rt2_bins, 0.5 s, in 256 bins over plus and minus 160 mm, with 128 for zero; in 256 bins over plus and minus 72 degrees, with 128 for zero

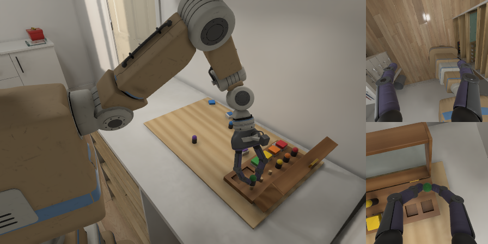R -150 -613 82, -50 2 -87, 3 100 0, 14, tips 0 -15 145, 0 15 146. L 454 279 249, 0 0 -100, 0 -100 0, 126, tips 0 75 146, 0 -74 147. Base. Camera -452 -269 577, 75 -32 -58, -40 -92 -1

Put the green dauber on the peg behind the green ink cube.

0 147 63 130 128 128 178 255 128 128 128 128 128 128 128 128 128 128 128 128 0 128 128 128 128 128 128 128 128 128
